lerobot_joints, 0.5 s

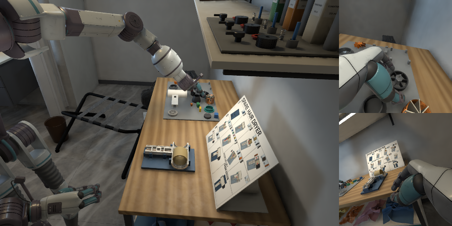R joints -4 43 -38 123 22 -9 60, 384 3 67, 8 86 -50, 97 5 25, 6, tips 22 45 153, 30 71 155, 6 71 154. L joints 81 70 -124 62 -144 49 1, 549 961 31, 56 38 -74, 56 -83 1, 54, tips 22 -7 153, 21 -109 155, 9 -54 93. Torso joints 560. Base. Camera 817 -338 728, -31 77 -56, 92 38 2
{"right_j1.pos": -3.8, "right_j2.pos": 42.9, "right_j3.pos": -37.7, "right_j4.pos": 122.6, "right_j5.pos": 21.9, "right_j6.pos": -8.5, "right_j7.pos": 60.4, "right_grip.pos": 5, "right_thumb_x.pos": 21.6, "right_thumb_y.pos": 44.7, "right_thumb_z.pos": 153.2, "right_index_x.pos": 29.8, "right_index_y.pos": 71.2, "right_index_z.pos": 154.7, "right_middle_x.pos": 5.8, "right_middle_y.pos": 71.0, "right_middle_z.pos": 154.3, "left_j1.pos": 81.1, "left_j2.pos": 69.9, "left_j3.pos": -124.4, "left_j4.pos": 61.5, "left_j5.pos": -143.7, "left_j6.pos": 48.5, "left_j7.pos": 0.8, "left_grip.pos": 45, "left_thumb_x.pos": 21.5, "left_thumb_y.pos": -7.1, "left_thumb_z.pos": 153.2, "left_index_x.pos": 21.1, "left_index_y.pos": -108.8, "left_index_z.pos": 154.6, "left_middle_x.pos": 8.8, "left_middle_y.pos": -54.5, "left_middle_z.pos": 92.8, "t1.pos": 560.2, "forward.pos": 0.0, "left.pos": 0.0, "turn_left.pos": 0.0}

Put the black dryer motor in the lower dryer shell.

{"right_j1.pos": -3.8, "right_j2.pos": 42.8, "right_j3.pos": -37.7, "right_j4.pos": 122.5, "right_j5.pos": 21.9, "right_j6.pos": -8.5, "right_j7.pos": 60.4, "right_grip.pos": 5, "right_thumb_x.pos": 21.7, "right_thumb_y.pos": 45.2, "right_thumb_z.pos": 152.6, "right_index_x.pos": 29.8, "right_index_y.pos": 71.5, "right_index_z.pos": 154.8, "right_middle_x.pos": 5.8, "right_middle_y.pos": 71.3, "right_middle_z.pos": 154.6, "left_j1.pos": 80.2, "left_j2.pos": 69.2, "left_j3.pos": -124.4, "left_j4.pos": 60.6, "left_j5.pos": -143.5, "left_j6.pos": 48.2, "left_j7.pos": 1.3, "left_grip.pos": 45, "left_thumb_x.pos": 21.3, "left_thumb_y.pos": -7.8, "left_thumb_z.pos": 153.2, "left_index_x.pos": 21.1, "left_index_y.pos": -108.4, "left_index_z.pos": 154.6, "left_middle_x.pos": 8.9, "left_middle_y.pos": -54.6, "left_middle_z.pos": 92.6, "t1.pos": 560.2, "forward.pos": -0.1, "left.pos": -0.2, "turn_left.pos": 0.0}
